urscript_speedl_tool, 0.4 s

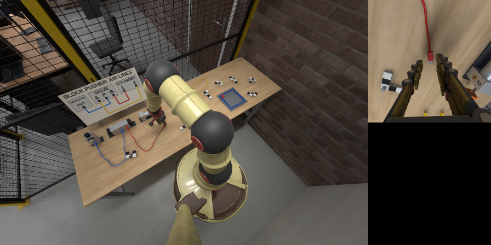R -170 954 505, 5 99 14, -84 -4 53, 30. Base. Camera 1035, 0 88 47, 100 0 0

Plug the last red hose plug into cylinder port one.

speedl(in_tool([0.035, 0.007, 0.122, 0.07, -0.06, -0.03]), a=5)
rq_move(196)
set_base([0.000, 0.000, 0.000])
